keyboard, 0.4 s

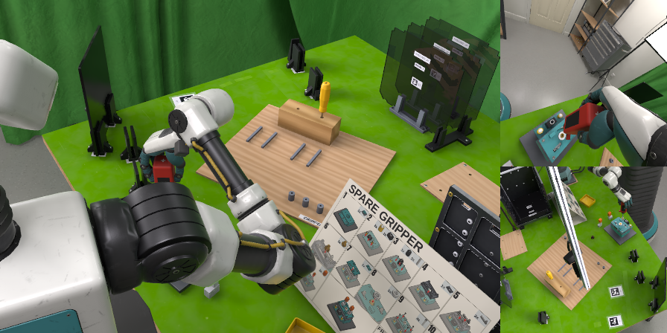R -164 799 875, -2 100 -1, -95 -1 30, 37, tips 4 20 123, 21 69 125, 5 75 126, -12 64 122, -28 67 109. Base. Camera 1088, 2 66 75, 100 -3 0

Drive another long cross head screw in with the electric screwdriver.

> a25 f1 w26 x14 thumb 1 -3 0 index 0 1 1 middle 0 1 1
